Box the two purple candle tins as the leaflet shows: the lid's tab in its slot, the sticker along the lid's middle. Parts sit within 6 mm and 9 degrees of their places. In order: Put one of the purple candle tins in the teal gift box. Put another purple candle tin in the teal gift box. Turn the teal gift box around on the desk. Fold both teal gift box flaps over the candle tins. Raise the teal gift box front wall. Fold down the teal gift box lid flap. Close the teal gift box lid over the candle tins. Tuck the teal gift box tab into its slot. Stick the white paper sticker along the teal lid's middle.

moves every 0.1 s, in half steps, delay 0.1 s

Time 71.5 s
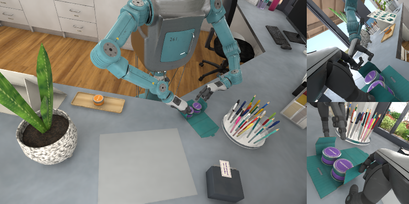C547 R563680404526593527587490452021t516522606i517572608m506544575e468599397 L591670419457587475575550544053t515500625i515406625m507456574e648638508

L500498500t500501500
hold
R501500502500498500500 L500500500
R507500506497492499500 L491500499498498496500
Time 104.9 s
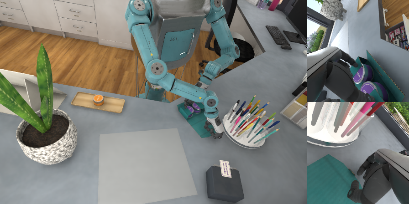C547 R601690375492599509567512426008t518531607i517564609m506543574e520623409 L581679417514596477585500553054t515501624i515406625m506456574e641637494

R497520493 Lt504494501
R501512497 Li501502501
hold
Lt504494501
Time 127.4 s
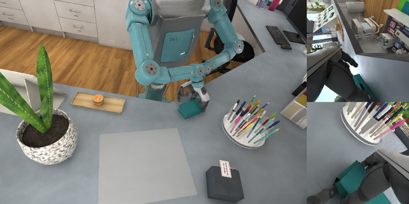C547 R591684420493599507570510429057t515499625i515598626m506544570e511622404 L576687431507565424600500509053t516499625i515406625m506456574e651635511

Ri501490502
Rt500503501 Lt498504499
hold
Ri501490502 Lt497505499
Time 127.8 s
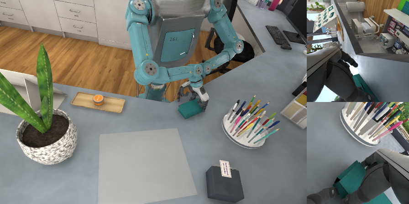C547 R591684421495600505570507429057t514499625i515597626m506544570e510622404 L576687431507565424600500509053t516499624i515406625m506456574e651635511

Rt500504500i501490502
Rt501497499i501498500m500500505
R498508505t500501500i500497501m500500504 L505502496t497506499
R501508502501500502500t501506501i500493501m500500499
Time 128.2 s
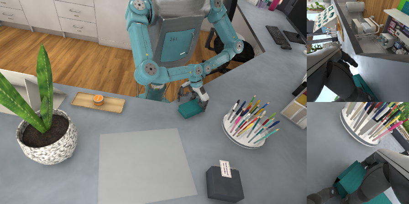C547 R591684421495600505570507429058t515497625i515598626m506543572e510622404 L576687431507565424600501509053t516499624i515406625m506456574e651635511

R502506499t500511502i500489502 L504502498
R503506497m500500497 Lt497506499
R504506498t500509501i501491502m500500497 L503502501t497505499
Rt500509500m500500497 L502500504
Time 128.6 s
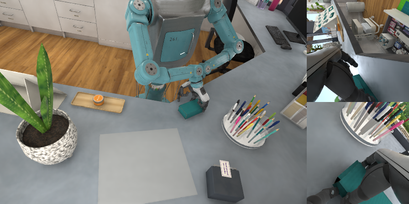C547 R591685420495600505570507429053t515501626i515594627m506543570e510622404 L576688431506565424600501509055t515501624i515406625m506456574e651635511

R502504499m500500497 L499500509
R500504500500498500500m500500497 L497500514
Rm500500497 L494496527t499500500
R498506501497500499500 L492492536t502497501
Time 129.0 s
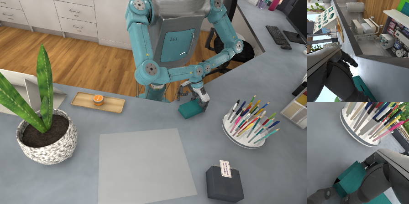C547 R592685420496600505570506429054t515500625i515594627m506544566e510622404 L576688434507565424600500509059t513505623i515406625m506456574e651635513

R498508501i501492501m500501498 L492490538t502496501
L494490533
R498508501500500500500 L497492519
hold
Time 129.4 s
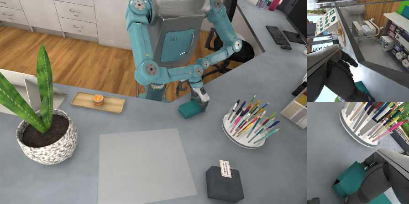C547 R592685420497600503570505429055t514499625i515593627m506545563e510623405 L574685441506565424600500509055t514501624i515406625m506456574e652636518

Rt500513502i500494501m500501499
hold
R500500500500500500500
hold
hold
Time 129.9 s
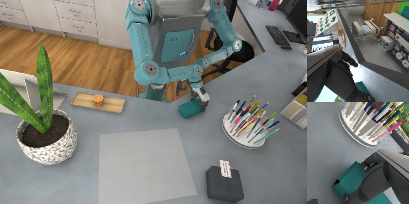C547 R592685420497600503570504428056t514499625i515593627m506546562e510623405 L574685441506565424600500509055t514501624i515406625m506456574e652636519

hold
R500500500
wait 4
Rt500507501i500497501
Rt500501500i500499500
Rt500499500i500501500
Rt500498500i500502500
hold
hold
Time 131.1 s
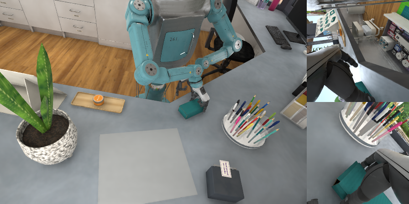C547 R592685420497600503570504428059t514496625i515595627m506546562e510623405 L574685441506565424600500509055t514501624i515406625m506456574e652636519

hold
Ri500501500
hold
hold
Rt500499500i500502500
Rt500498500i500501500
hold
Rt500499500
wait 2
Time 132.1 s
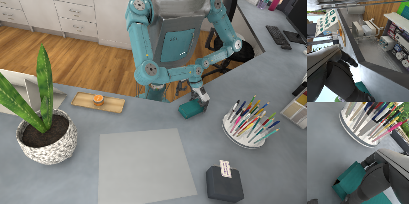C547 R592685420497600503570504428062t514494625i515597626m506546562e510623405 L574685441506565424600500509055t514501624i515406625m506456574e652636519

Rt500497499i500504499m500499505
Rt501496499i500506498m500498507
Rt501496499i500507498m500498507
Rt501497499m500500506
Ri500505498m500500505
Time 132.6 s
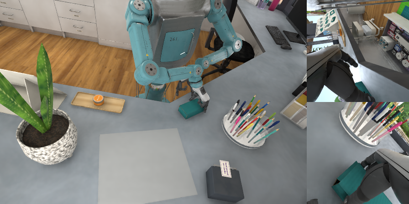C547 R592685420497600503570504428067t515490624i515600625m506543569e510623405 L574685441506565424600500509055t514501624i515406625m506456574e652636519

hold
Rt500499500
hold
hold
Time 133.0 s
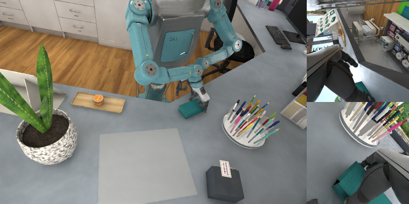C547 R592685420497600503570504428069t515488623i515601625m506543574e510623405 L574685441506565424600500509055t514501624i515406625m506456574e652636519

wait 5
R497490499
R496480500 L502498499
R495462498 L509486496509496505500
R488448497502500499500 L519474494520492511500
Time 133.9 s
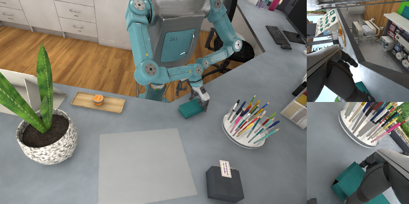C547 R591683420497600503570504428069t515488623i515601625m506543574e510622404 L574685441506565424600500509055t514501624i515406625m506456574e652636519

R462454492506506493500 L529460487529488518500
R431468486509512485500e413490480 L536452482537484521500
R410484482511516480500e383494487 L540452476542482523500
R403494481513518479500e369494499 L540460472543482525500
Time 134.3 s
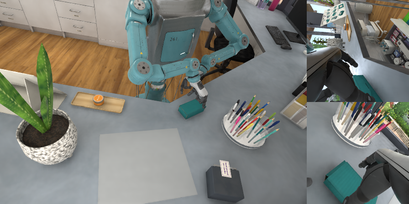C547 R584674418503600507567503426069t515488623i515601625m506543574e500619400 L580678440504579439598509518055t515501624i515406625m506456574e659626513

R401498481513518479500e362490513 L539472459543484525500
R401500481513516479500e360482525 L536486448542484523500
R408510483511516480500e375480534 L535494439542482523500
R425520486510514483500 L532502438541482524500
